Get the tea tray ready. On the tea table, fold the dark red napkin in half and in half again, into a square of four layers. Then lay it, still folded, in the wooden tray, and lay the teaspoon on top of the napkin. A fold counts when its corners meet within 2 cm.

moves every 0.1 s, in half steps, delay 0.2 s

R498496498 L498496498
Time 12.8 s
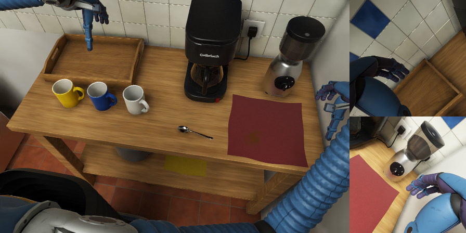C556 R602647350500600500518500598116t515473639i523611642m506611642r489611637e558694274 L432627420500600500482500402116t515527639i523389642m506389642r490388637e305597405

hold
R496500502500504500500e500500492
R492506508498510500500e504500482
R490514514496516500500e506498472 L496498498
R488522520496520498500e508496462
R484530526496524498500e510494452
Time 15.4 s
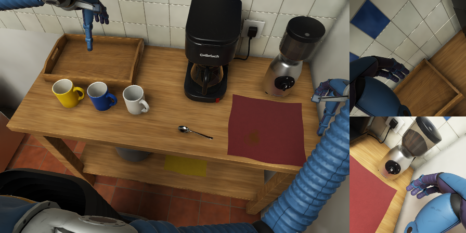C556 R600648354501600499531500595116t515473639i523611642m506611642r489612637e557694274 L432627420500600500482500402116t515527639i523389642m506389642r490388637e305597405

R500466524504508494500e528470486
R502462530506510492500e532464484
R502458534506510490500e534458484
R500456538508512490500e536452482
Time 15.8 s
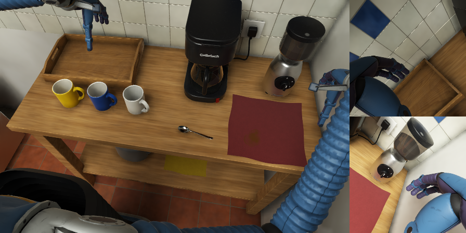C556 R601643359504600501536497593116t515473639i523611642m506611642r489612637e562689271 L432627420500600500482500402116t515527639i523389642m506389642r490388637e305597405

R498454540508512490500e540446478
R496496498500500500500
hold
R498494498
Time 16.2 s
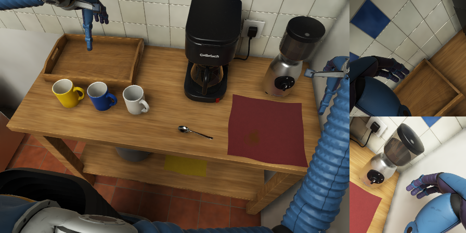C556 R602638364509600504541493591116t515473639i523611642m506611642r489612637e568682268 L432627420500600500482500402116t515527639i523389642m506389642r490388637e305597405

R498496498
hold
hold
Re490510516 L498496498
Re476524542
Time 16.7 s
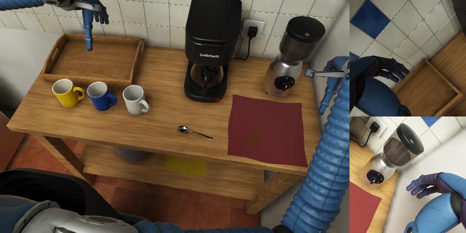C556 R602637364509600504541493591116t515473639i523611642m506611642r489612637e568682269 L432627420500600500482500402116t515527639i523389642m506389642r490388637e305597405

Re465532562
Re461534568
Re461530568 L496496498
Re465522562
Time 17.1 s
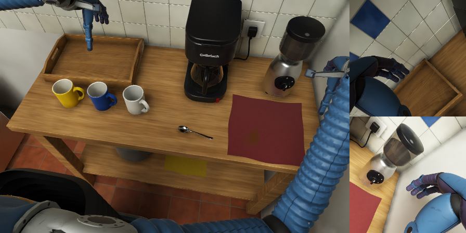C556 R602637364508600504541493591116t515473639i523611642m506611642r489612637e564686276 L432627420500600500482500402116t515527639i523389642m506389642r490388637e305597405

hold
hold
hold
hold
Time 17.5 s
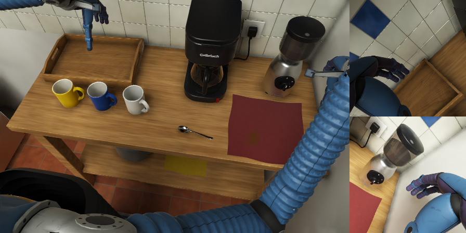C556 R602637364508600504541493591116t515473639i523611642m506611642r489612637e558690287 L432627420500600500482500402116t515527639i523389642m506389642r490388637e305597405

L498498498
hold
R496494506504502498500
R494490524512506496500e504500482
R494486544520512492500e516496458
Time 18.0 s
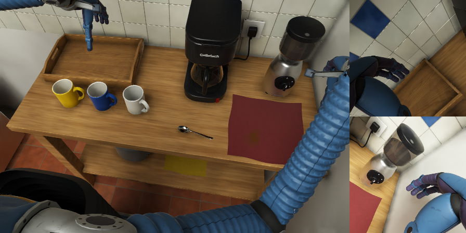C556 R602637364509600504541493591116t515473639i523611642m506611642r489612637e558690287 L432627420500600500482500402116t515527639i523389642m506389642r490388637e305597405

R491484552526514492500e510500466
R491486554528514492500e488516498
R489486556526512492500
R491486550524512492500
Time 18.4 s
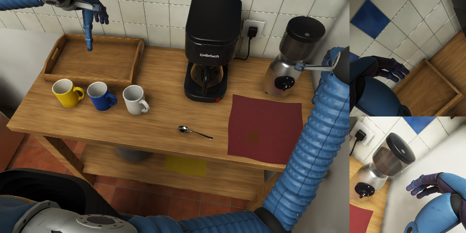C556 R601635374514598517547478585116t515473639i523611642m506611642r489612637e560689282 L432627420500600500482500402116t515527639i523389642m506389642r490388637e305597405

R494490536518508494500
R496494520512506496500
R496494508
hold
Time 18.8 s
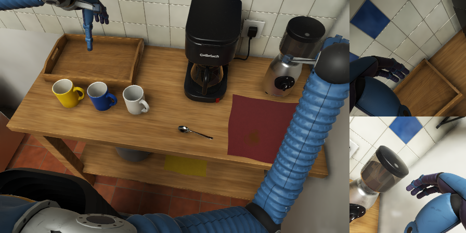C556 R601634384520593530552464578116t515473639i523611642m506611642r489612637e555693286 L432627420500600500482500402116t515527639i523389642m506389642r490388637e305597405

hold
R498496498
hold
R498494496
R496492496
hold
